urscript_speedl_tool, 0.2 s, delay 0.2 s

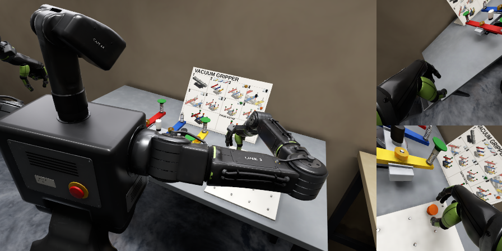R 230 600 796, 0 100 1, -32 -1 95, 49, tips 15 15 124, 24 79 126, 6 78 126, -10 40 66, -22 39 60. L -566 394 860, 0 100 0, -56 0 -83, 20, tips 15 -22 124, 15 -71 125, 7 -44 74, -10 -40 66, -21 -39 60. Base. Camera 660, 3 53 85, 100 -6 0

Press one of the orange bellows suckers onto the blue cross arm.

speedl(in_tool([0.003, -0.001, 0.047, 0.00, 0.00, 0.00]), a=5) # right
rq_move(125) # right
set_thumb([0.000, 0.000, 0.000]) # right
set_index([0.000, 0.000, 0.000]) # right
set_middle([0.000, 0.000, 0.000]) # right
set_ring([0.000, 0.000, 0.000]) # right
set_little([0.000, 0.000, 0.000]) # right
speedl(in_tool([0.000, 0.000, 0.000, 0.00, 0.00, 0.00]), a=5) # left
rq_move(201) # left
set_thumb([0.000, 0.000, 0.000]) # left
set_index([0.000, 0.000, 0.000]) # left
set_middle([0.000, 0.000, 0.000]) # left
set_ring([0.000, 0.000, 0.000]) # left
set_little([0.000, 0.000, 0.000]) # left
set_base([0.000, 0.000, 0.00])
